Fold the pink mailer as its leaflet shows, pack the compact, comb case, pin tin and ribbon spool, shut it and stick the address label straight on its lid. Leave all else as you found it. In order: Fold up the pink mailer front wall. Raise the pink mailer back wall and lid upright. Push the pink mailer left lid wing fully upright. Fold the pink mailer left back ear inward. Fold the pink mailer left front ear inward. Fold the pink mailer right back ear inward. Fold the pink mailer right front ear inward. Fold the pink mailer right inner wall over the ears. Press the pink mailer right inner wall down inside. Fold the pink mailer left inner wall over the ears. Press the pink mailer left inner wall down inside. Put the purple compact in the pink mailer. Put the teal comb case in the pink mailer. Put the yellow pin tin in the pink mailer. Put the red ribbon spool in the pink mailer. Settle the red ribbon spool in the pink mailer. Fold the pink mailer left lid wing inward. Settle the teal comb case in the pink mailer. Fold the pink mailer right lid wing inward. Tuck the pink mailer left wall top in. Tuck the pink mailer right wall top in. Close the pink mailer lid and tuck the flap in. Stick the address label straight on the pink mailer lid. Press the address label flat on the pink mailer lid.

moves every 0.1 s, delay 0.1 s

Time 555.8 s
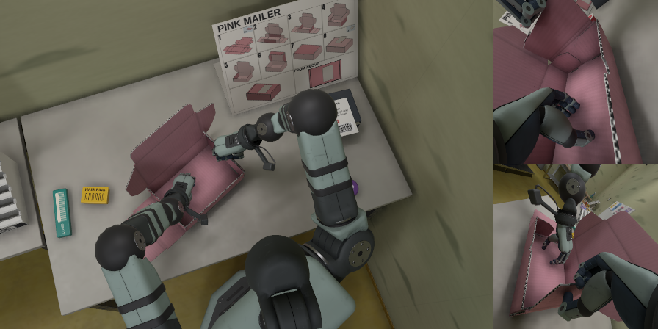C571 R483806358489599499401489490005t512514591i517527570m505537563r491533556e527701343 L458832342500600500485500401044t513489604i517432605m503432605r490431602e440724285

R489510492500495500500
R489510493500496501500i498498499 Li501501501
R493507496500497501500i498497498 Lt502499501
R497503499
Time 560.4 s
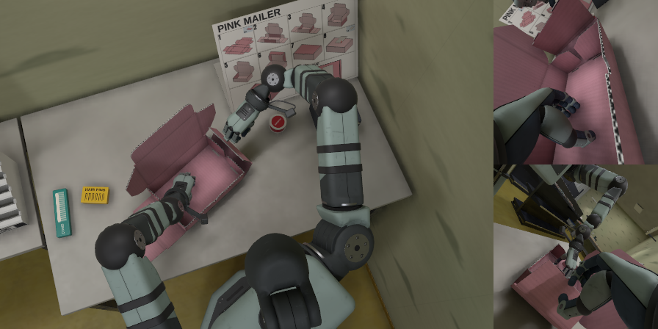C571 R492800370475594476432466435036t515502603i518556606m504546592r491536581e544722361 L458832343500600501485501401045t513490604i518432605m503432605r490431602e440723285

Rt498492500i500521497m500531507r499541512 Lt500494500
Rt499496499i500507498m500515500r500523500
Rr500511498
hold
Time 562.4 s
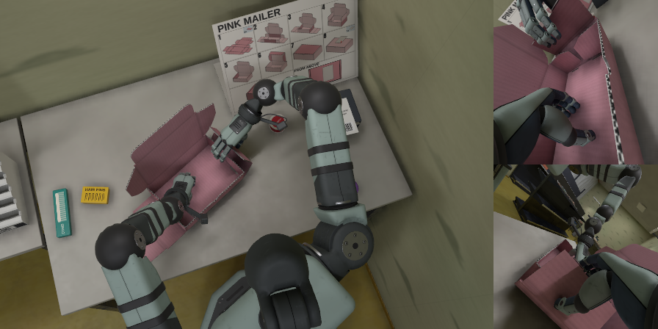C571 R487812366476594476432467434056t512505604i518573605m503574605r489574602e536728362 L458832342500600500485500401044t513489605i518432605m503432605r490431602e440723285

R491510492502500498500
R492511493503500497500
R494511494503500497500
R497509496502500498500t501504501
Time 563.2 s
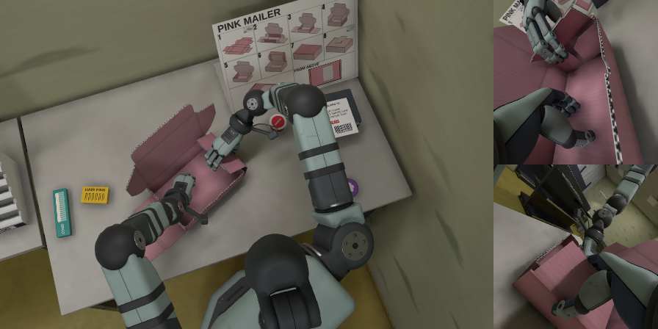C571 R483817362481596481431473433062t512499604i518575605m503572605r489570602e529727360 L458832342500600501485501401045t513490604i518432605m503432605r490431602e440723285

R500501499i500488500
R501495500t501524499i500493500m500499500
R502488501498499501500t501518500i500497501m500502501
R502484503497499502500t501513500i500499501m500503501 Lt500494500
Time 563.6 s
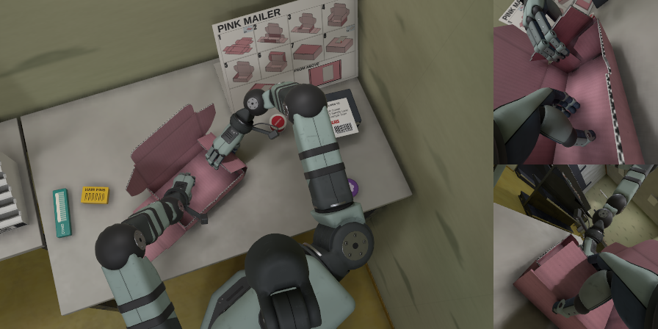C571 R484816363481596481431473433054t512502604i518571605m503568604r489569602e531726360 L458832343500600500485500401045t513490605i518432605m504432605r490431602e440723285

R503484505498500503500t501507500m500503500
R504485506498500503500t500504500i500496500m500497500r500497500 Lm500502500
R505486506498500502500t500496500i500501500m500501500r500502500
R506487506498500502500t500492500i500505500m500504500r500506500
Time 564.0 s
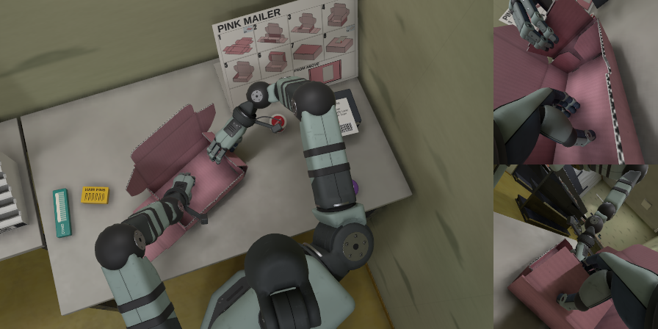C571 R485809365478595478432469433043t513513605i518568605m503569605r489568602e536724361 L458832342500600501485500401045t513489605i518432605m504432605r490431602e440723285

R498504498501500499500t500493500r500506500 Lm499502500
hold
hold
Lm500501500
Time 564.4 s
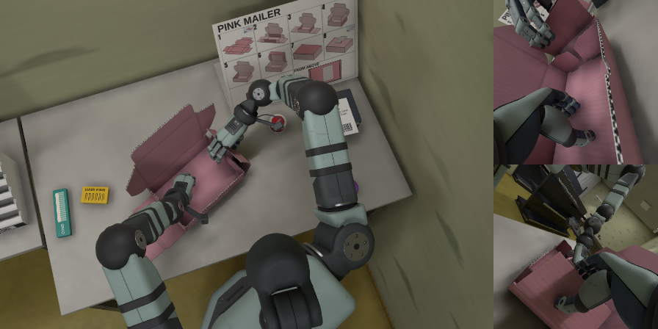C571 R485809365479595478432470433056t513505605i518574606m503574605r489574602e535724361 L458832342500600500485500401044t513489605i518432605m503432605r490431602e440723285

hold
R500498500499500501500
R502491502498500502500
R505487505498500502500 Lt501495500
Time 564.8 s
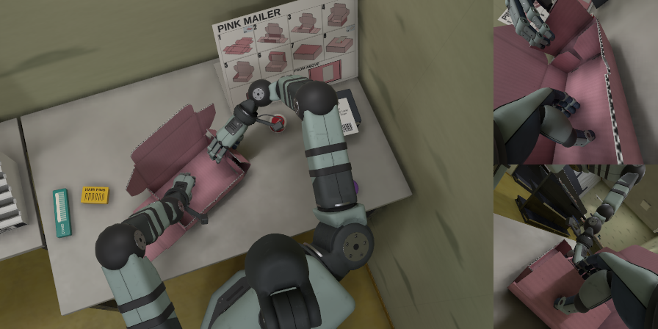C571 R485809365478595477432468434056t513505605i518574606m503574605r489574602e536724361 L458832342500600500485500401044t513489605i518432605m503432605r490431602e440723285

R507488506
R508492508499500501500
R510496510 Lm501502501
R512499512
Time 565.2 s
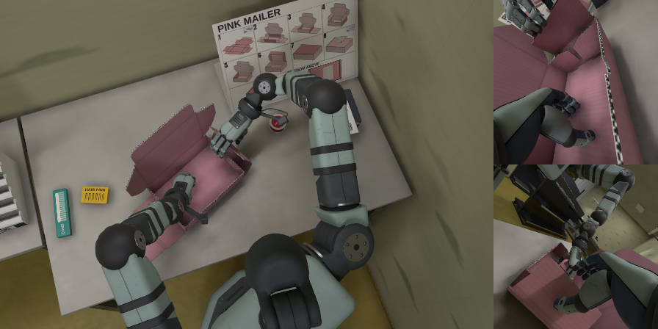C571 R489804368475594476433465434056t513505605i518574606m503574605r489574602e541725362 L458832342500600500485500401044t513489604i518432605m503432605r490431602e440723285

R511502512
R509505510
R508508508
R506511504 Lm500501501
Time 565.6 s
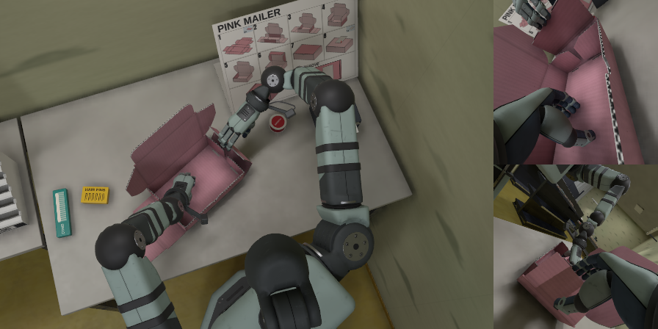C571 R493805373475594476433465434056t513505605i518574606m503574605r489574602e545729364 L458832342500600501485500401044t513489605i518432605m504432605r490431602e440723285

R499513497
R493511493
R494506494
hold
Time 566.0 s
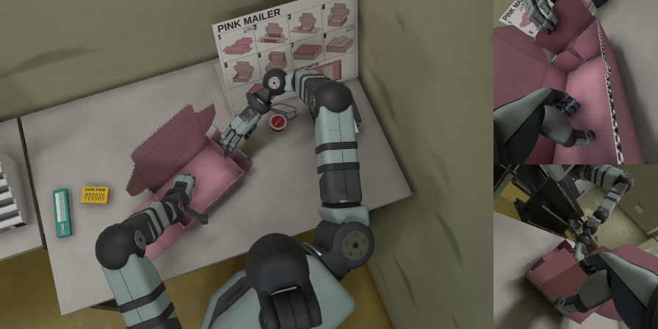C571 R493810372475594475433465434056t513505605i518574606m503574605r489574602e543731364 L458832342500600501485501401044t513490605i518432605m504432605r490431602e440723285

hold
hold
R500491501
R501483502
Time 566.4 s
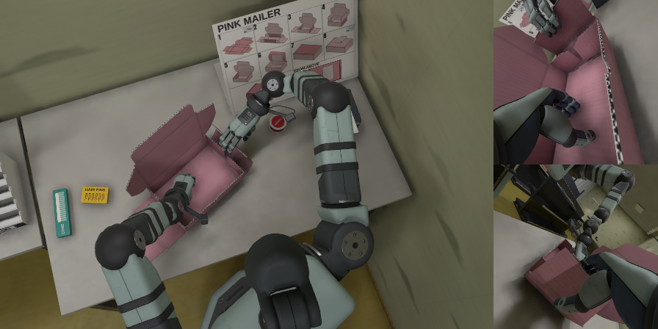C571 R493809372475594476433465434056t513505605i518574606m503574605r489574602e544730364 L458832342500600501485501401045t513490604i518432605m504432605r490431602e440723285

R504480503
R506481504 Lm499500500
R508486508
R510491511501501499500e518501501
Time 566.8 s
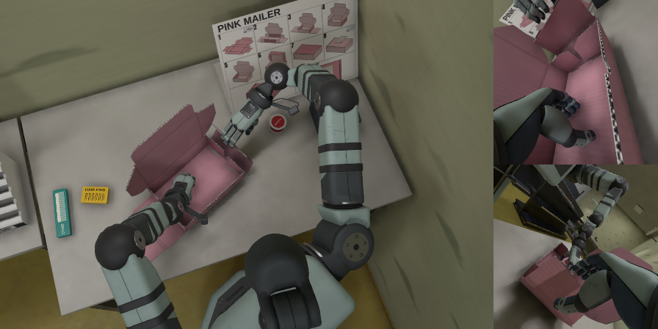C571 R496801374475594476433465434056t513505605i518574606m503574605r489574602e548727363 L458832342500600501485500401044t513489604i518432605m503432605r490431602e440723285

R512496513
R513499513500500500500 Lm500500501
R511507513
R508514510
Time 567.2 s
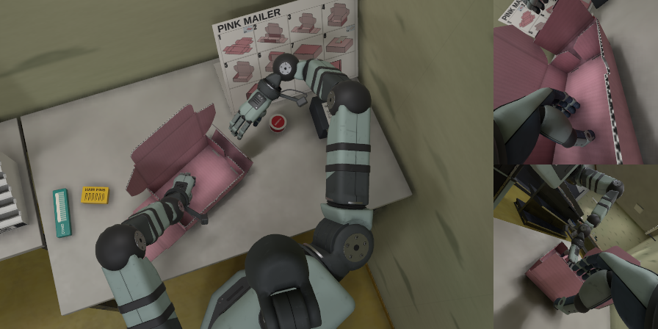C571 R501801380476594476433466434056t513505605i518574606m503574605r489574602e554731364 L458832342500600500485500401044t512489604i518432605m503432605r490431602e440724285

R502518504 Lt501496500m501500501
R497518499
R496511497
hold
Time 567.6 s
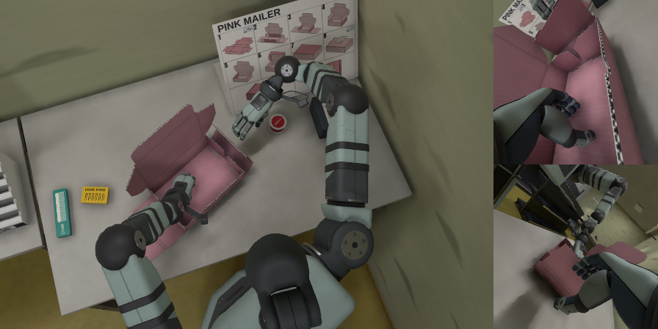C571 R501808381476594476433466434056t513505605i518574606m503574605r489574602e553736365 L458832342500600501485500401045t513489604i518432605m504432605r490431602e440724285

hold
hold
R495499495 Lm500500501
R491499489
R489499487
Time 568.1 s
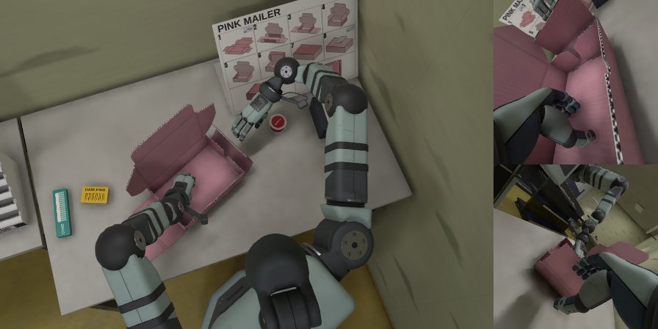C571 R500808379476594476433466434056t513505605i518574606m503574605r489574602e551734365 L458832342500600501485501401045t513490604i518432605m504432605r490431602e440724285

R489500487
R489500488
R489500489
R488501489
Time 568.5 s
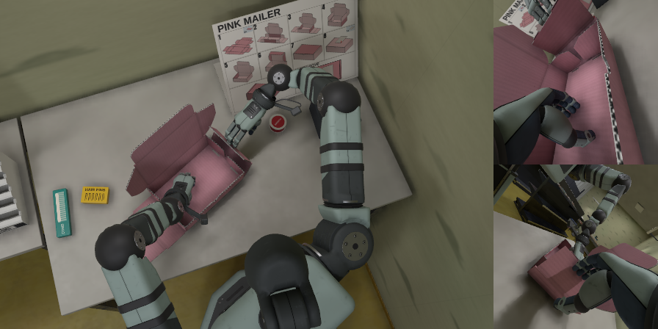C571 R496808374476594476433466434056t513505605i518574606m503574605r489574602e547730364 L458832342500600501485501401045t513489604i518432605m504432605r490431602e440724285

R488501489 Lt500495501
R488502489
R489503490
R489505490 Lm499500501
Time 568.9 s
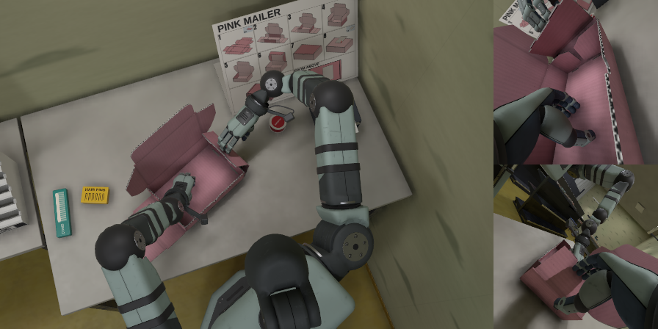C571 R491808370476594476433466434056t513505605i518574606m503574605r489574602e542728363 L458832342500600500485500401044t513489605i518432605m504432605r490431602e440723285

R489506489
R490507489 Lt501496500
R491509490
R491511490501500499500i500500499
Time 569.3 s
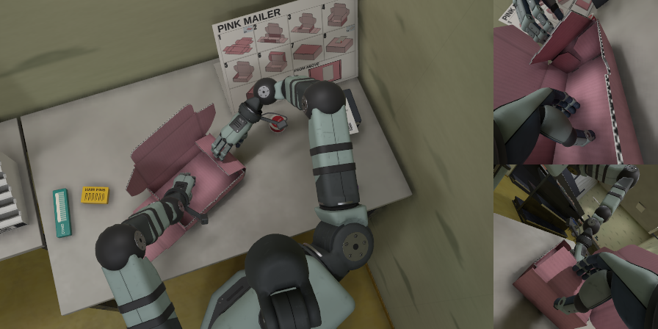C571 R487811366476594476432466434056t513505605i517574606m503574605r489574602e538728362 L458832342500600500485500401044t512489605i518432605m503432605r490431602e440724285

R492512491502500498500 Lm500499500
R494513492503500497500
R496514494503500496500
R497509497i500500501
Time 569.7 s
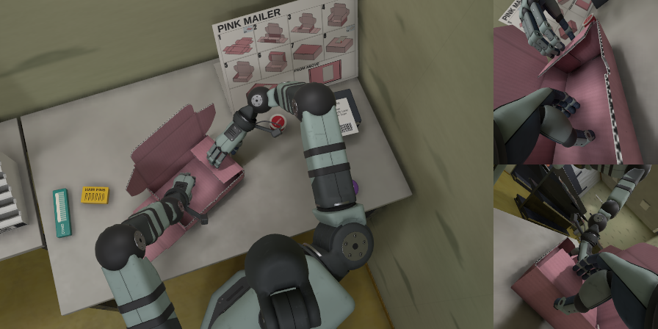C571 R484816362479595479431470434056t513505605i517573605m503574605r489574602e532727361 L458832342500600500485500401044t513489605i518432605m503432605r490431602e440724285

R498503499501500499500 Lt501497500m501500501
Rm500500501
hold
R499501500501500499500t500501500i500499500m500498501r500499500
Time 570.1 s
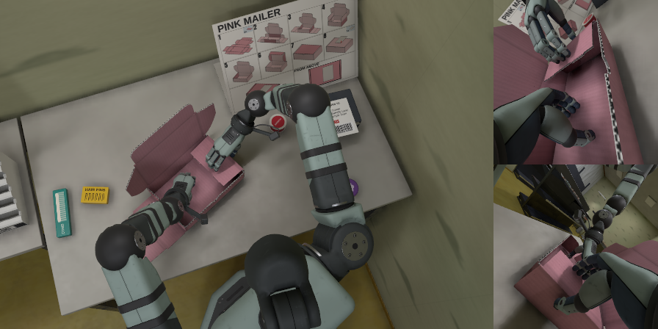C571 R484818362480596480431472433056t513505605i517574606m503574605r489574602e531727361 L458832342500600500485500401044t513489604i518432605m504432605r490431602e440724285

R498502501503500498500t500504500i500496500m500495500r500495500
R498503502505500496500 Lm500499501
R498505501505500494500t500504500i500496500m500495500r500496500
R498506500505500494500i500499500m500498500r500498500
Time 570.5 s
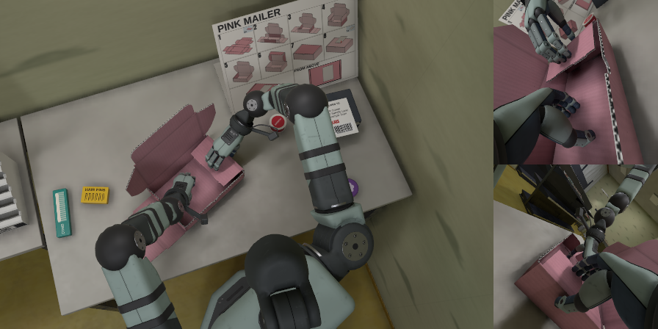C571 R483818363484598485430478432050t513508605i517570606m504572606r489570602e528725359 L458832342500600501485500401044t513489604i518432605m504432605r490431602e440724285

R498505500506500494500t500512499i500494499m500495499 Lt501497501
R499504501506500494500t501522496i500488498m500493498
R499505500506500494500t501516497i500491499m500494499r500495500
R498506499505500495500t500512498i500493500m500494500r500494500
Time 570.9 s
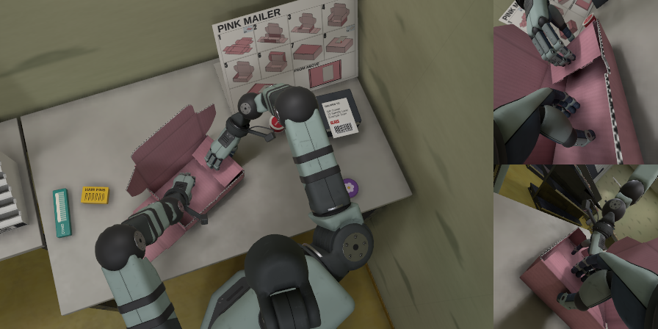C571 R484821363493599493429490431036t514516604i517564605m504566604r489568602e523722355 L458832342500600500485500401044t513489605i518432605m504432605r490431602e440724285

R497508498505500495500t500506499i500497500m500498500r500493500
R497509497505500495500t499503500i500499500m500499500 Lt501497500m500499501
R497507497503500496500t500501500i500501500m500501500
Rt500501500i500503500
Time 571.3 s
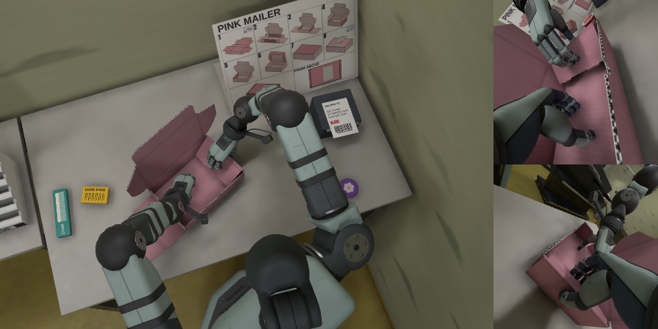C571 R483823363500600500428500430034t513516604i517562605m504563604r490561602e518720352 L458832342500600500485500401044t513489605i518432605m503432605r490431602e440724285

Rt500501500
Rt500501500
Rt500503500i500499501 Lm500499501
R500503500t501512498i500494500m500498500r500498500
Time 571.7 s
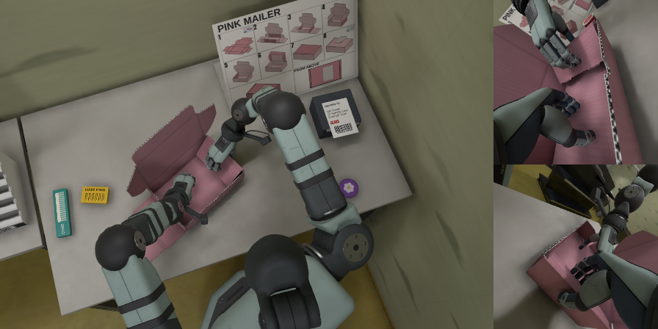C571 R483823363501600501428501430037t513514604i518564605m504564604r489561602e517720352 L458832342500600501485501401044t513489604i518432605m503432605r490431602e440724285

R500505501501500499500t501523495i500488498m500495499r500497499
R501506502t502528492i500485497m500493499r500495499
R500506502501500499500i499487497 Lm499498501
R499507501t502525492i499486496m500493499
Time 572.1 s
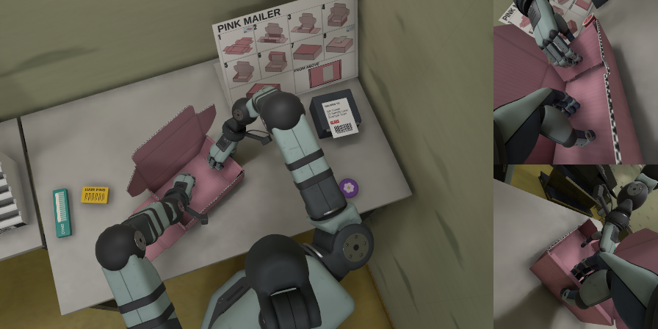C571 R485825365502600503428504431020t513525603i518556604m504558604r489557601e517721352 L458832342499600501485501401044t513490604i518432605m503432605r490431602e440724285

R499507500499499501500t502522492i499486496m500493499r500497500 Lm500498501
R499507500498499502500t502521492m500494499
R500508501498500501500i500487496
R500508502t501521492r500497499 Lt501498501
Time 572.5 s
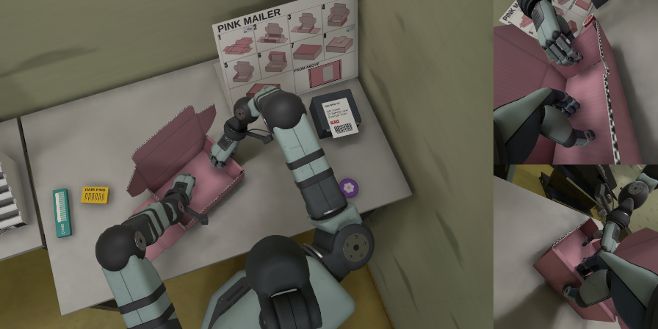C571 R485826365501600502429502430015t514527602i517554604m504555604r489555602e518723354 L458832342500600501485501401044t513489604i518432605m503431605r490431602e440724285

R500508501499500500500t502521492i500488496 L500513497
hold
Lt501499500
hold
Lt501500500
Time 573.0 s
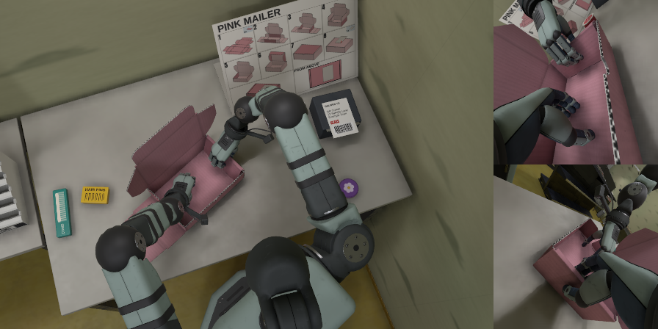C571 R485826365500600501429501430015t514527602i517554604m504555604r489554601e518723354 L458832342500600501485501401044t513489604i518432605m503432605r490431602e440724285

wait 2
R499506500
R500504500
R500503501
R500501501
R500500501
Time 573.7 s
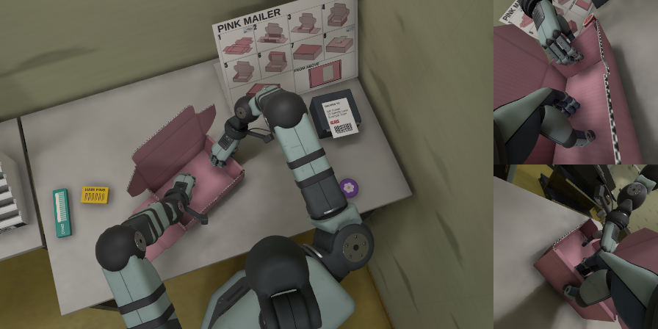C571 R485825366501600501429501430014t514528602i517554604m504555604r489554601e519723354 L458832342500600501485501401045t513490604i518432605m503432605r490431602e440724285

R500499501 Lt501499501
Rt502523491i500485495m500492498 Lm500498501
R499499500
R499499500
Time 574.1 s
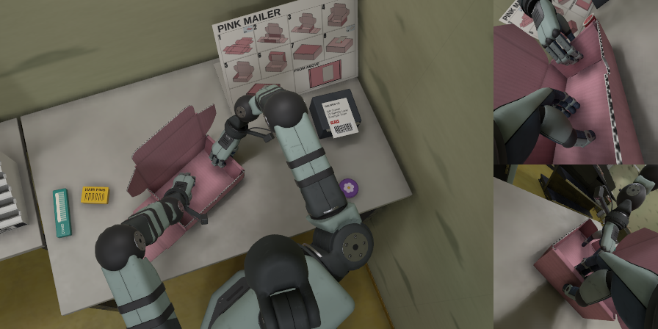C571 R485825366501600501429501430013t514529603i518555604m504555604r489555601e519723354 L458832342500600500485500401045t513490604i518432605m503432605r490431602e440724285

hold
hold
hold
hold
